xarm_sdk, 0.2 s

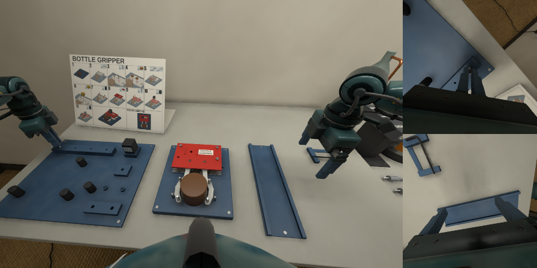R 400 -310 937, 0 0 -100, -100 9 0, 110. L 519 528 874, 0 0 -100, 90 43 0, 8. Base. Head 0 42. Camera 113 0 1279, 74 0 -67, 0 -100 0
right.set_servo_cartesian([400.4, -310.3, 936.7, 179.9, 0.0, -95.3])
right.set_gripper_position(850)
left.set_servo_cartesian([519.3, 527.8, 874.1, -179.9, -0.1, 115.8])
left.set_gripper_position(59)
base.move(0.0, 0.0, 0.0)
head.move(0.1, 42.0)

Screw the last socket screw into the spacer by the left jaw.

right.set_servo_cartesian([400.4, -310.2, 936.7, 179.9, 0.0, -95.3])
left.set_servo_cartesian([519.3, 528.1, 873.9, -179.9, 0.0, 115.8])
left.set_gripper_position(0)
head.move(-0.1, 42.0)
